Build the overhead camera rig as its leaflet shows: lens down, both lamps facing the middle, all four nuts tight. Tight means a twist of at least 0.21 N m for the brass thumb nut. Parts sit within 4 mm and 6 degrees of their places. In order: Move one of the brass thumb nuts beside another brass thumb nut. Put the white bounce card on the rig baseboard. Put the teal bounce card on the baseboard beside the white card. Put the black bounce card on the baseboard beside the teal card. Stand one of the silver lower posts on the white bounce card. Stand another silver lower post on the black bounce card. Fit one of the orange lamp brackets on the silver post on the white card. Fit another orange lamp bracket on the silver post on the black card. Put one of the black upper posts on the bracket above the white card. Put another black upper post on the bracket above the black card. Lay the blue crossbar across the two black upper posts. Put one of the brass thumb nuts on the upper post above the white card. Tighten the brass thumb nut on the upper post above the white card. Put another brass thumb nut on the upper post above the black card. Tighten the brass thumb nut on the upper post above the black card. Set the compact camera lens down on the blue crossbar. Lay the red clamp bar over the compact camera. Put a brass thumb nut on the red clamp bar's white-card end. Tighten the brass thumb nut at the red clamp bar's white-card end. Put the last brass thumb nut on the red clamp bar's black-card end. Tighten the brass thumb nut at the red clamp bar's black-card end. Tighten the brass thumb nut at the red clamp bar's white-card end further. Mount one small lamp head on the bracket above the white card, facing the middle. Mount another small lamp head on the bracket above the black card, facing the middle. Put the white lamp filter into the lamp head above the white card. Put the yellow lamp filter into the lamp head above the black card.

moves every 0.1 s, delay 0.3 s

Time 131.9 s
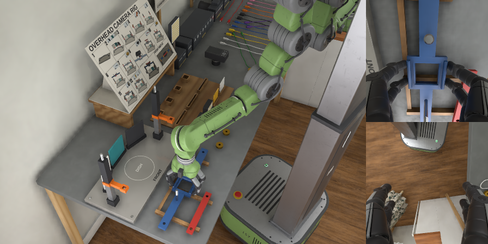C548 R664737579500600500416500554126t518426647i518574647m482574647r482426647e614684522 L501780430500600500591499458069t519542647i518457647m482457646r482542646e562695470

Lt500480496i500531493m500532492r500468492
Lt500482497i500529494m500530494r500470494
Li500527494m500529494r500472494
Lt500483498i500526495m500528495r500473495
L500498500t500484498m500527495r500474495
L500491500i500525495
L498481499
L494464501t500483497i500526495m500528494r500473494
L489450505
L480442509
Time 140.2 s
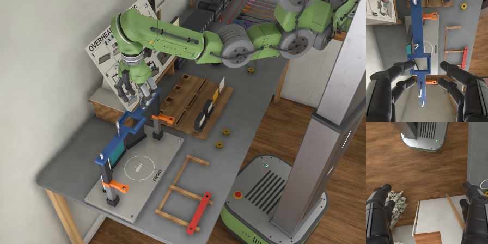C548 R664737579500600500416500554126t518426647i518574647m482574647r482426647e613683522 L463696452500600499588499453046t519531646i518470646m482469646r482530646e535658467

B466542557
B462547563
B462546563
B466541557
B473533546
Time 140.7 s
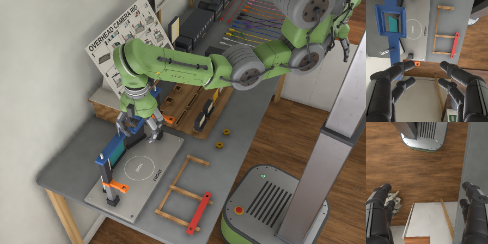C548 R648737562500600500408500539126t518426647i518574647m482574647r482426647e608683497 L472696403501600499595499468046t519531646i518470646m482469646r482530646e540658430

B482522531
B492510514
hold
hold
hold
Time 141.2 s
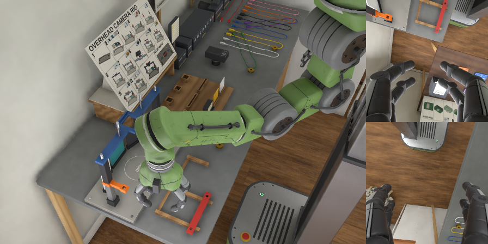C548 R639737546500600501403500526126t518426647i518574647m482574647r482426647e608683478 L487696363500600500598500482046t519531646i518470646m482469646r482531646e550658401

hold
hold
hold
hold
hold
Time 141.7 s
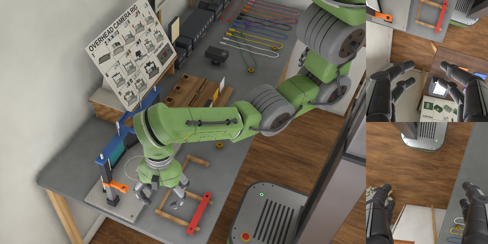C548 R638737547500600500403500526126t518426647i518574647m482574647r482426647e608683477 L486696365501600500598499482046t519531646i518470646m482469646r482531646e550658401

hold
hold
L500501509500503500500
L500505518500507500500
L500514533500513500500
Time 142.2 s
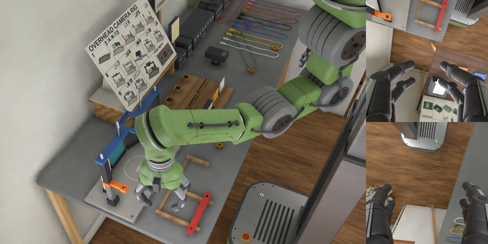C548 R638737547500600500403500526126t518426647i518574647m482574647r482426647e608683477 L486696365501600500598499482046t519531646i518470646m482469646r482531646e550658401

L500522546500518500500
L501526556500521500500
L501527561500522500500
L503528562501523500500
L504528560501523500500
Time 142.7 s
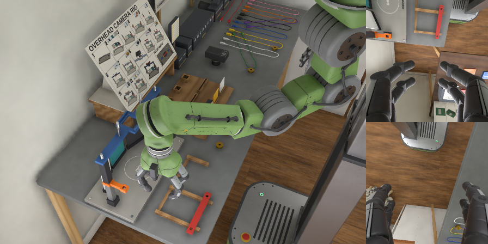C548 R638737547500600500403500526126t518426647i518574647m482574647r482426647e608683477 L485704383501600499591499458046t519531646i518470646m482469646r482531646e555664409

L504529559501523500500e514514514
L504529560501523500500
L505529559501523500500
L508530558501523500500
L511530559501523501500
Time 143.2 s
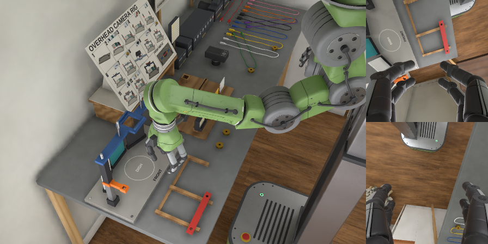C548 R638737547500600500403500526126t518426647i518574647m482574647r482426647e608683477 L486720415501600499566499425046t519531646i518470646m482469646r482531646e561673418

L514529559501523501500
L520530556501523500500
L526532553502522500500
L531532549502522500500
L534531547501523500500e514507502
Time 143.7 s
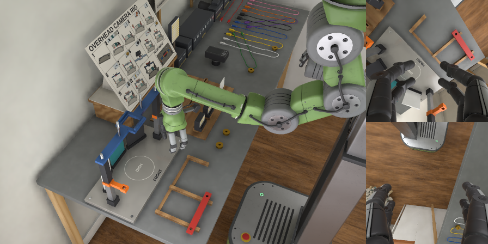C548 R638737547500600500403500526126t518426647i518574647m482574647r482426647e608683477 L491734443500600498533498406046t519531646i518470646m482469646r482531646e565679422

L538531545501523500500e513505501
L540531543501523500500
L542532542501523500500
L542531541502523500500
L542531540502523500500
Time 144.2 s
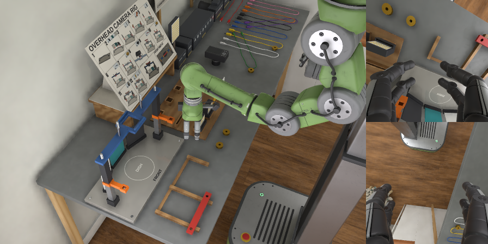C548 R638737547500600500403500526126t518426647i518574647m482574647r482426647e608683477 L508751468500600498493498400046t519531646i518470646m482469646r482531646e570683424

L541530539502522500500
L539528535501521500500
L536525530501519499500
L527518522501513499500
L516511514501506500500
